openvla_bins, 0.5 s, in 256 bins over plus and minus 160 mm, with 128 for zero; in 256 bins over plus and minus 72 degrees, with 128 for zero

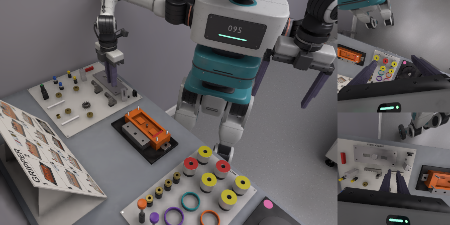R -244 -133 1061, -9 70 71, 68 56 -47, 19. L 314 -45 701, -8 70 71, 95 26 -15, 128. Base. Camera 1613, 8 -70 -71

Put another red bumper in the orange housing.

69 77 178 127 128 128 37 128 128 128 128 128 128 255 128 128 128
